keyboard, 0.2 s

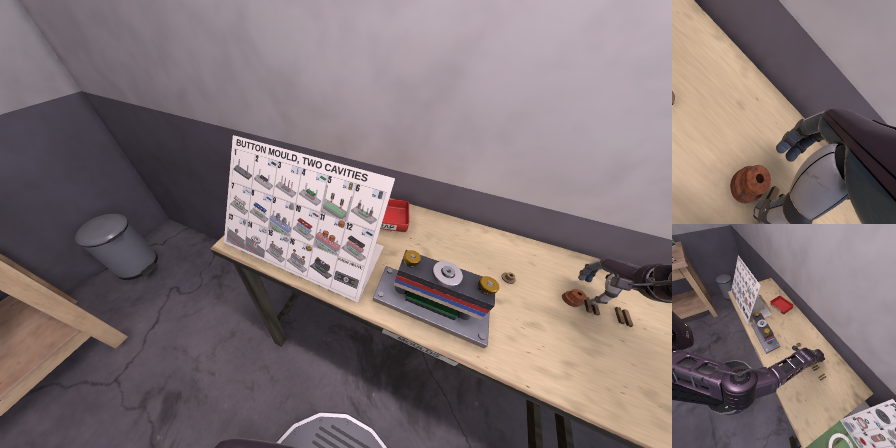R 568 497 276, 1 100 0, 34 0 94, 48, tips 13 10 105, 20 70 105, 5 70 106, -8 34 55, -18 33 50. Base. Camera 557, 0 72 69, 100 0 0

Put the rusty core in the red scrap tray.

> a1 f3 w2 z2
